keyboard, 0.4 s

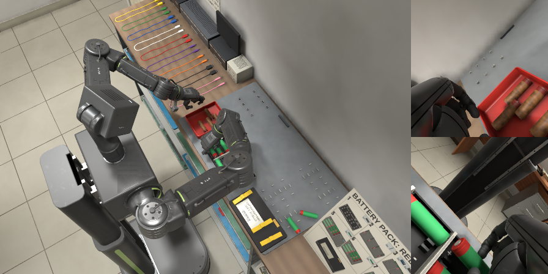R -72 1338 751, 0 99 13, -86 7 -51, 7, tips 15 25 91, 15 51 92, 5 37 53, -8 36 47, -18 35 43. L -135 1269 937, 10 99 4, -92 10 -39, 13, tips 14 -21 90, 14 -57 92, 5 -36 62, -9 -34 55, -18 -32 50. Base. Camera 1370, -6 85 52, 100 7 0

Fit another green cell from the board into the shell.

R> d1 f7 s2 i3 j2 x7 L> x1
